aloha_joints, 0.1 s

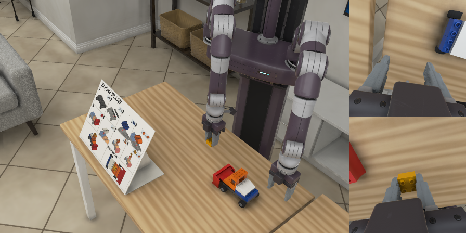R joints -27 40 55 77 -2 8 51, 353 -38 94, 0 -1 -100, -37 -93 0, 31. L joints 16 58 30 73 1 18 -34, 459 301 94, 0 -1 -100, -30 -95 0, 66. Torso joints 826. Base. Camera 1410 420 1159, -66 -40 -63, -53 85 1
[0.278, 1.011, 0.530, 1.280, 0.018, 0.318, -0.602, 0.70, -0.480, 0.702, 0.958, 1.346, -0.040, 0.135, 0.895, 0.33, 0.826, 0.000, 0.000, 0.000]

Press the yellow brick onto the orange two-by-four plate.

[0.283, 1.025, 0.528, 1.268, 0.012, 0.317, -0.601, 0.70, -0.510, 0.722, 0.918, 1.312, -0.025, 0.187, 0.905, 0.20, 0.826, 0.000, 0.000, 0.000]
